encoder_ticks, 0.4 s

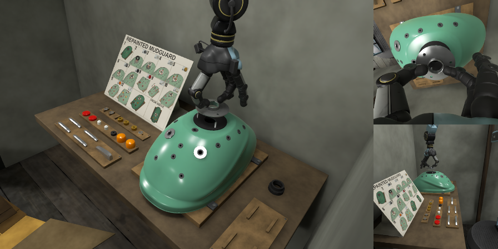R joints -10 56 -29 102 45 34 -31, 709 -129 251, 0 0 -100, 96 -26 0, 32, tips 0 -29 158, 30 95 176, 0 26 160, -30 95 176. Torso joints 763. Base. Camera 148 -490 626, 64 52 -57, 66 -74 7
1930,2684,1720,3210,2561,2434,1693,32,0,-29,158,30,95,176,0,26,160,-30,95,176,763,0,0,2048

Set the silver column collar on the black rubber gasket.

1935,2694,1727,3207,2569,2428,1683,18,0,-24,156,30,95,176,0,19,157,-30,95,176,763,0,0,2048
